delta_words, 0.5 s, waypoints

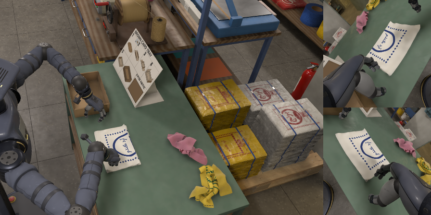R -117 1328 887, -17 98 -8, 67 17 72, 53, tips 15 13 124, 24 81 126, 6 81 125, -10 40 66, -21 39 60. L -216 1328 1177, -18 98 -5, -98 -18 10, 54, tips 15 -13 125, 24 -81 125, 6 -81 125, -10 -40 66, -21 -39 59. Base. Camera 2270, 8 72 69, 99 -11 0

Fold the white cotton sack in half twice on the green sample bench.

R left 5 down 10 away 49 tipaway 2 ccw 27 tipright 5 open 11t500494500i500505500m500506500r500500500l500500500 L right 108 down 1 near 13 tipaway 1 cw 31 tipright 6 open 10t500505500i500495500m500495500r500500500l500500500 B500500500
